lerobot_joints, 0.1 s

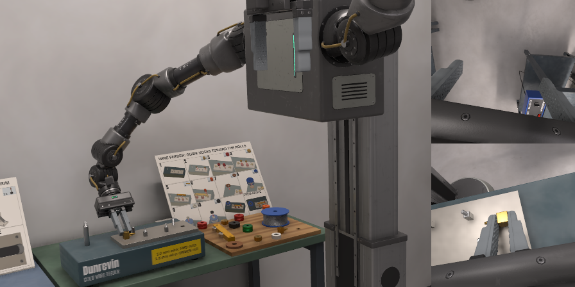R joints 59 51 -116 53 -27 58 -167, 437 -424 881, -8 74 -67, 99 10 0, 15. L joints -13 136 17 108 -72 42 127, 411 482 1386, 0 0 -100, 0 100 0, 110. Torso joints 935. Base. Camera 849 1226 1417, -40 -90 -17, -91 41 -5
{"right_j1.pos": 59.0, "right_j2.pos": 50.7, "right_j3.pos": -116.4, "right_j4.pos": 53.4, "right_j5.pos": -27.2, "right_j6.pos": 57.5, "right_j7.pos": -167.2, "right_grip.pos": 14, "left_j1.pos": -12.8, "left_j2.pos": 136.2, "left_j3.pos": 16.5, "left_j4.pos": 107.6, "left_j5.pos": -72.0, "left_j6.pos": 41.7, "left_j7.pos": 126.9, "left_grip.pos": 100, "t1.pos": 934.7, "forward.pos": 0.0, "left.pos": 0.0, "turn_left.pos": 0.0}

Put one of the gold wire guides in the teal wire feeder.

{"right_j1.pos": 59.0, "right_j2.pos": 50.7, "right_j3.pos": -116.4, "right_j4.pos": 53.3, "right_j5.pos": -27.2, "right_j6.pos": 57.6, "right_j7.pos": -167.2, "right_grip.pos": 23, "left_j1.pos": -12.8, "left_j2.pos": 136.2, "left_j3.pos": 16.6, "left_j4.pos": 107.6, "left_j5.pos": -72.0, "left_j6.pos": 41.7, "left_j7.pos": 126.9, "left_grip.pos": 100, "t1.pos": 934.7, "forward.pos": 0.0, "left.pos": 0.0, "turn_left.pos": 0.0}
